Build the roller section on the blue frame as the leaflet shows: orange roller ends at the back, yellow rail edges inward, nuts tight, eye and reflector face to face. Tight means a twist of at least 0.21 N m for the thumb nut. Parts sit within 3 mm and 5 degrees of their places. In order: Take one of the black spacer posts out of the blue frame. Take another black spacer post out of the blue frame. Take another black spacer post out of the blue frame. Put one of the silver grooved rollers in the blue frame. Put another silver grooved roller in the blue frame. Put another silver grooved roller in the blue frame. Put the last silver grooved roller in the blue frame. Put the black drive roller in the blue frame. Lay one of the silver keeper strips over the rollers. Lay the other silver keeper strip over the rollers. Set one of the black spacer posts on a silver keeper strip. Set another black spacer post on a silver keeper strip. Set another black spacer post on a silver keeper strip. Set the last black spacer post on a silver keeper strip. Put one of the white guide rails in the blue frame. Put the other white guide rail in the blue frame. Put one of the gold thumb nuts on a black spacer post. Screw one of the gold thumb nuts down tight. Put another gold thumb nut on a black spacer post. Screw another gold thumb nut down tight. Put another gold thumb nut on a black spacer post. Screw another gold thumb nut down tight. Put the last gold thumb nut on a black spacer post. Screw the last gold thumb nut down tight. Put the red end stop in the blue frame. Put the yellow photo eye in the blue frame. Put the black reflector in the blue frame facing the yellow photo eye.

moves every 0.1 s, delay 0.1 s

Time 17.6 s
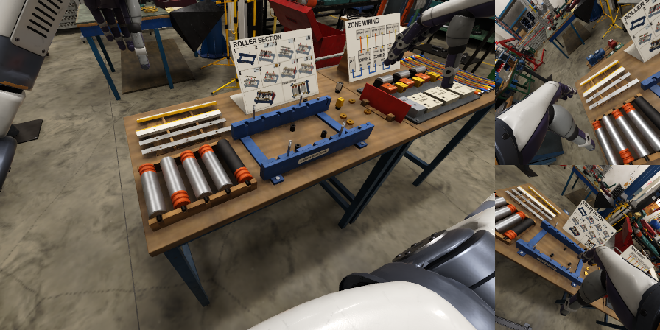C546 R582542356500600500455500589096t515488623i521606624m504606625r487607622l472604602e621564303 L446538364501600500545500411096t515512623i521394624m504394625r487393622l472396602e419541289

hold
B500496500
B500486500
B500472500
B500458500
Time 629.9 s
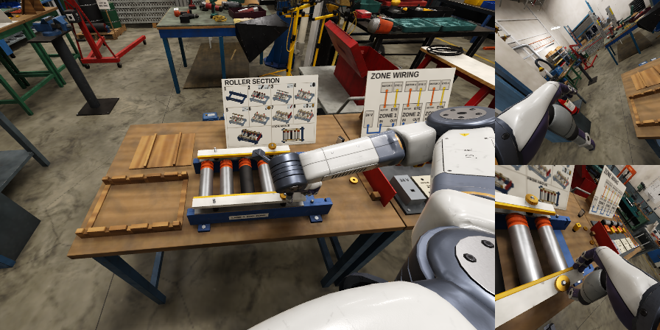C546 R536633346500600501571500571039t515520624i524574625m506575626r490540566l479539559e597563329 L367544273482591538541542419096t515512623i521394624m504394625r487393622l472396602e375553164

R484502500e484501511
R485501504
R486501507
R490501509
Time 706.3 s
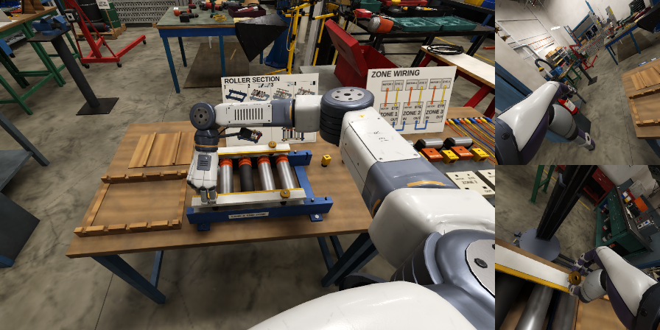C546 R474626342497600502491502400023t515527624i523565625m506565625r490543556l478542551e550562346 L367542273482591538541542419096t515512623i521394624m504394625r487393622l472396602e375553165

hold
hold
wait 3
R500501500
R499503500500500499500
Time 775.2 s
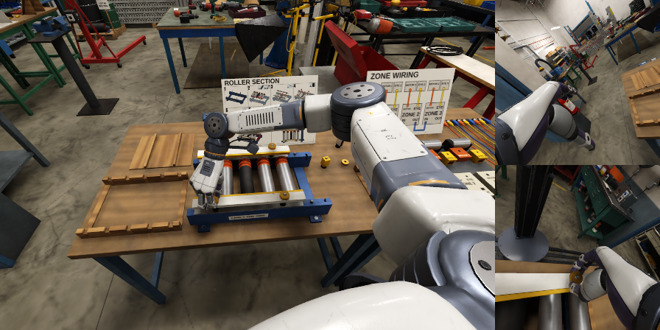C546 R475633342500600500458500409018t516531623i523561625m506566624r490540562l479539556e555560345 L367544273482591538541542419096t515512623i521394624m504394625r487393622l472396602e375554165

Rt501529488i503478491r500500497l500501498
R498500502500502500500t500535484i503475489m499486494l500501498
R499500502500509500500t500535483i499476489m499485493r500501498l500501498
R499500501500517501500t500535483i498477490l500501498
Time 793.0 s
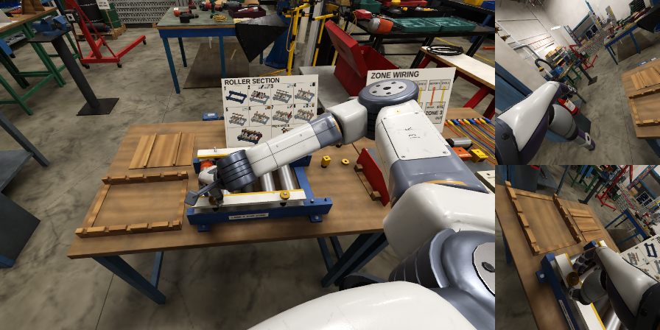C546 R474630342500600500439500579039t515520624i524574625m506573625r490540566l479539560e568558343 L367544273482591538541542419096t515512623i521394624m504394625r487393622l472396602e375554165

R500505499500508500500
R500503500500505499500
hold
hold
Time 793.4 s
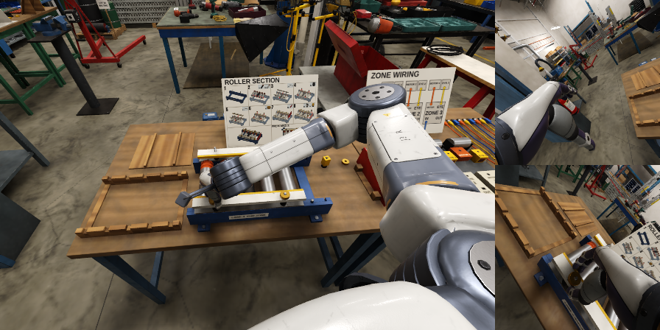C546 R474631342500600500449500586039t515520624i524574625m506573625r490540566l479539560e564560344 L367544273482591538541542419096t515512623i521394624m504394625r487393622l472396602e375554165

hold
hold
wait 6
R500499499
hold
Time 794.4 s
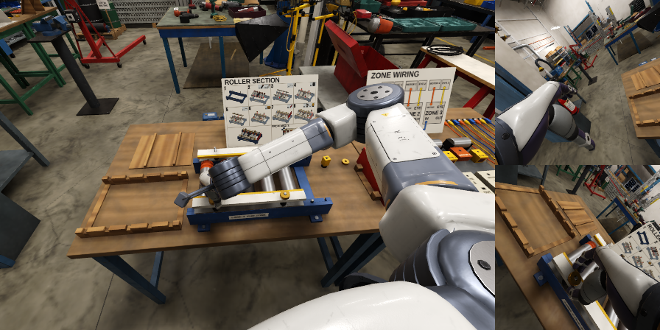C546 R474632342500600500450500586039t515520624i524574625m506573625r490540566l479539560e564560344 L367544273482591538541542419096t515512623i521394624m504394625r487393622l472396602e375554165

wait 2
Rt500505500i500495500m500495500
hold
Ri500495500m500495500
Rt500504500i500495500m500495500
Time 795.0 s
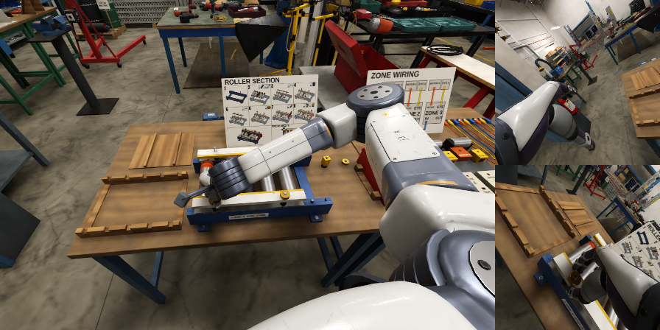C546 R474631341500600500450500586032t515523624i524570625m506570625r490540566l479539560e564560344 L367544273482591538541542419096t515512623i521394624m504394625r487393622l472396602e375554165

Rt500504500i500495500m500495500
Rt500504500i500495500m500495500
Rt500501500i500499500m500499500
Rt501510498i499495499m500495498r500500499l500500499
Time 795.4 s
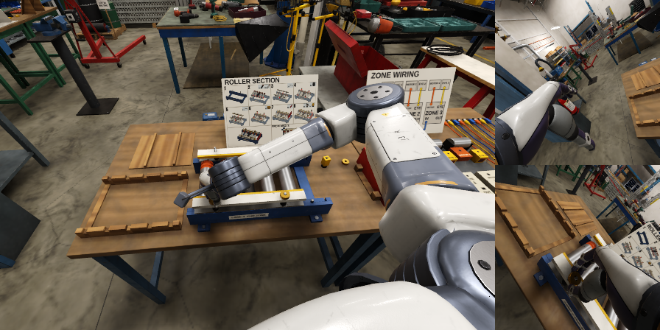C546 R474631342500600500450500586025t515526625i524565626m507566626r490540566l479539560e564560344 L367544273482591538541542419096t515512623i521394624m504394625r487393622l472396602e375554165

Rt502520494i498491497m499491496r500500497l500500497
Rt503526491i498487496m499487494l501500497
Rr500500497
Rt502525492i498487496m500486495r500500497l501501497
hold
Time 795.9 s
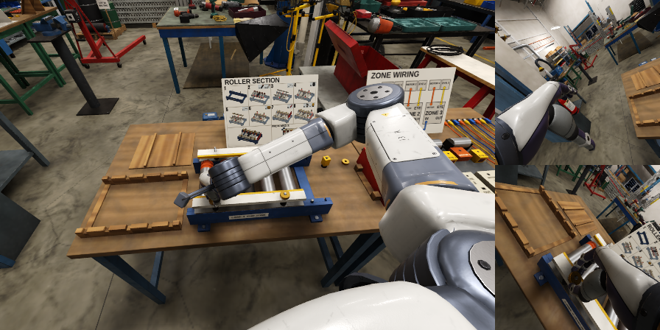C546 R474631341500600500450500586022t515528624i524564625m506565625r490540562l479539557e564560344 L367544273482591538541542419096t515512623i521394624m504394625r487393622l472396602e375554165

Rr500500497
Rt502525491r500501497l500500498
hold
Rr500501497l500500498
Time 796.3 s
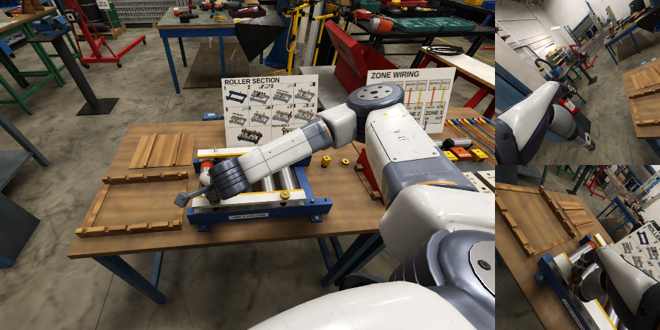C546 R474631341500600500450500586022t515527624i524564625m507565626r490541559l479540554e564560344 L367544273482591538541542419096t515512623i521394624m504394625r487393622l472396602e375554165

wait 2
Rr499501499l500501499
R500500500500501500500
R501500500500507500500
R501500500500515500500
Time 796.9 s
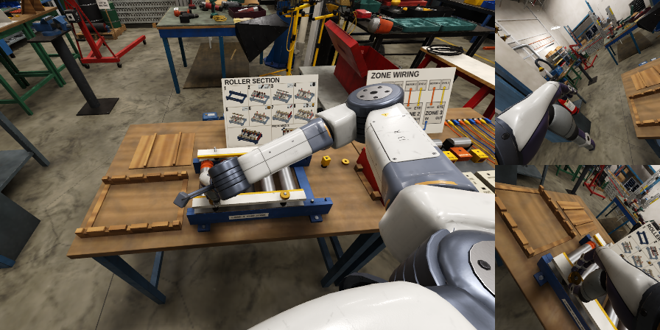C546 R474631341500600500451500587022t515528624i524564625m507565626r490542556l479541551e564560344 L367544273482591538541542419096t515512623i521394624m504394625r487393622l472396602e375554165

R500500500500519500500r500501499l500501499e484504502
R500500500500520500500 Le501498499
R501499500500513500500
R501500500500506500500
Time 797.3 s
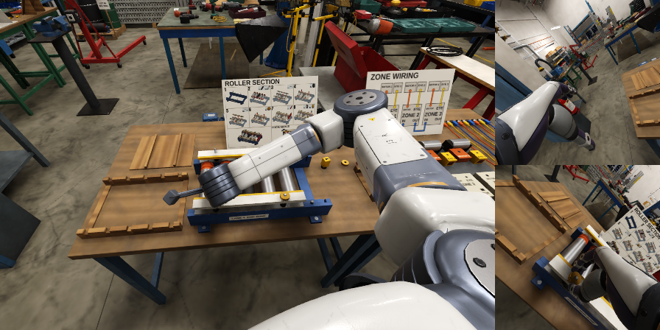C546 R474632341500600500473500596022t515528624i524564625m507565626r490543556l478542551e558563345 L367545273482591538541542419096t515512623i521394624m504394625r487393622l472396602e375554165

hold
hold
hold
hold
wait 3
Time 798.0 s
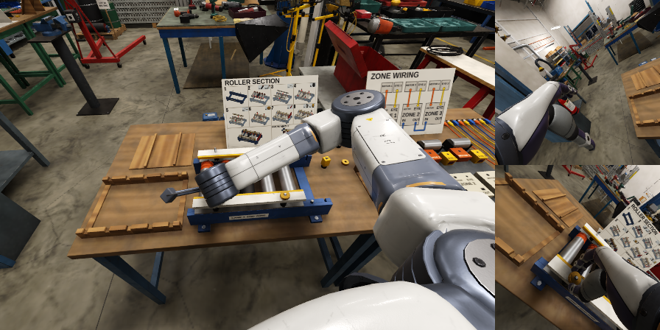C546 R474632341500600500476500597022t515528624i524564626m507565626r490543556l478542551e557564345 L367544273482591538541542419096t515512623i521394624m504394625r487393622l472396602e375554165

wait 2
R500500500500508500500
R500500500500516500500e485503501
R500500500500520500500
R500500500500519500500
